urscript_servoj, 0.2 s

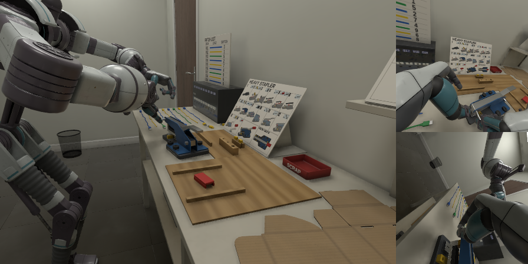R joints 87 60 -90 131 75 -20 -51, 511 -12 104, 47 39 -80, -31 91 26, 0, tips 22 46 153, 24 71 155, 9 56 78. L joints 92 69 -90 142 22 -47 121, 545 83 191, 11 -69 -71, -99 -16 0, 34, tips 21 -20 153, 21 -95 154, 9 -55 93. Torso joints 467. Camera 534 -1143 385, 14 95 -30, 99 -14 0
servoj([1.5137, 1.0419, -1.5729, 2.2853, 1.3037, -0.3546, -0.8912]) # right
rq_move(255) # right
set_thumb([0.022, 0.046, 0.153]) # right
set_index([0.024, 0.071, 0.155]) # right
set_middle([0.009, 0.056, 0.078]) # right
servoj([1.6074, 1.2035, -1.5637, 2.4853, 0.3800, -0.8267, 2.1128]) # left
rq_move(182) # left
set_thumb([0.021, -0.020, 0.153]) # left
set_index([0.021, -0.095, 0.154]) # left
set_middle([0.009, -0.055, 0.093]) # left
set_torso([0.467])

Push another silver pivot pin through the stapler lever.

servoj([1.5172, 1.0434, -1.5758, 2.2831, 1.3176, -0.3527, -0.9047]) # right
set_thumb([0.022, 0.054, 0.151]) # right
set_index([0.025, 0.063, 0.152]) # right
set_middle([0.009, 0.056, 0.079]) # right
servoj([1.6070, 1.2037, -1.5637, 2.4855, 0.3789, -0.8264, 2.1131]) # left
rq_move(181) # left
set_index([0.021, -0.096, 0.154]) # left
